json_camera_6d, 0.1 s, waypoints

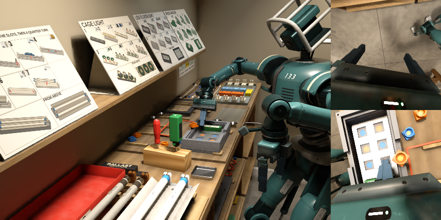R 179 67 1813, -16 97 -21, -94 -9 32, 0. L 298 193 1044, 3 96 29, 62 -24 74, 110. Base. Camera 675, -2 -96 -29
{"right": {"position": [0.179, 0.067, 1.813], "rotation": [-0.287, -0.245, -0.926, -0.945, -0.089, 0.316], "gripper": 0.000}, "left": {"position": [0.298, 0.193, 1.044], "rotation": [-0.783, -0.155, 0.603, 0.622, -0.243, 0.745], "gripper": 0.110}, "base": [0.000, 0.000, 0.000]}

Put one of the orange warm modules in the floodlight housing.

{"right": {"position": [0.164, 0.046, 1.815], "rotation": [-0.284, -0.250, -0.925, -0.945, -0.092, 0.315], "gripper": 0.000}, "left": {"position": [0.298, 0.193, 1.044], "rotation": [-0.783, -0.155, 0.603, 0.621, -0.243, 0.745], "gripper": 0.110}, "base": [0.000, 0.000, 0.000]}
